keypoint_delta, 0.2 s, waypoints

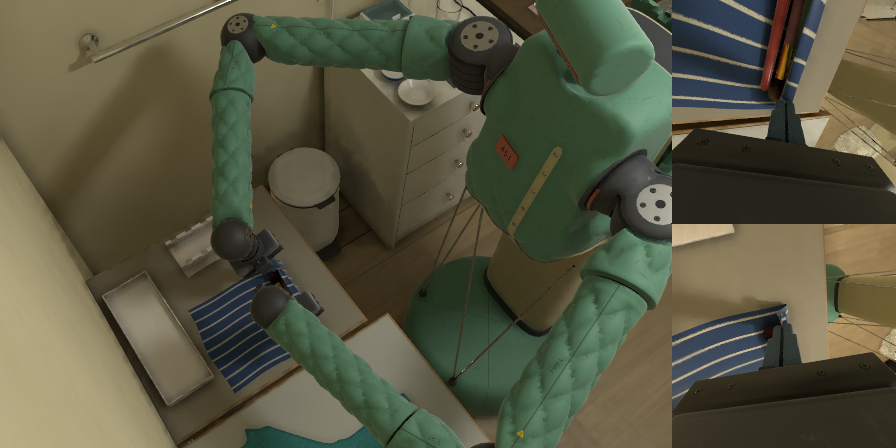R -141 1372 735, 33 92 21, 76 -39 51, 2. L -47 1374 587, 34 91 23, 76 -41 50, 1. Base. Camera 2224, 0 85 53, 100 0 0

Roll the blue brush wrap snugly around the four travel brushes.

R490502494503500502509495506 L490505493511494505505499501 B500500500
